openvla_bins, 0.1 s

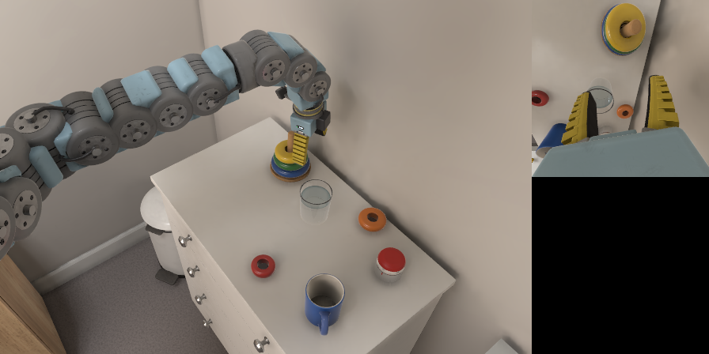R 108 -73 1121, 11 59 80, 51 -72 47, 82. Base. Camera 948, -2 -67 -74

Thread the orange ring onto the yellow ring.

131 131 125 131 137 139 226 128 128 128
